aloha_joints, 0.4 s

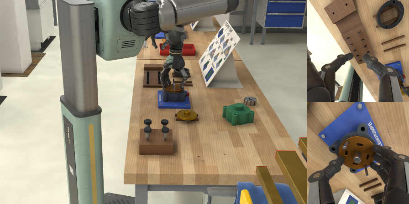R joints 99 9 -114 120 -65 -3 77, 355 -10 84, -1 1 -100, -51 86 1, 64, tips 0 -40 144, 23 40 147, 0 42 147, -23 36 147. L joints 121 47 -127 119 -74 13 -84, 447 283 181, -6 7 -100, 49 -86 -10, 20, tips 0 20 145, 23 -102 129, 0 -18 147, -23 -102 129. Torso joints 805. Base. Camera -657 -1524 806, 47 78 -41, 86 -51 1
[2.108, 0.825, -2.210, 2.079, -1.297, 0.229, -1.467, 0.16, 0.000, 0.020, 0.145, 0.023, -0.102, 0.129, 0.000, -0.018, 0.147, -0.023, -0.102, 0.129, 1.729, 0.162, -1.992, 2.099, -1.140, -0.055, 1.352, 0.51, 0.000, -0.040, 0.144, 0.023, 0.040, 0.147, 0.000, 0.042, 0.147, -0.023, 0.036, 0.147, 0.805, 0.000, 0.000, 0.000]

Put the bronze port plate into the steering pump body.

[2.108, 0.825, -2.210, 2.078, -1.297, 0.229, -1.467, 0.16, 0.000, 0.019, 0.145, 0.023, -0.102, 0.130, 0.000, -0.018, 0.147, -0.023, -0.102, 0.130, 1.728, 0.163, -1.992, 2.098, -1.140, -0.055, 1.350, 0.81, 0.000, -0.063, 0.144, 0.023, 0.058, 0.146, 0.000, 0.058, 0.147, -0.023, 0.057, 0.146, 0.805, 0.000, 0.000, 0.000]
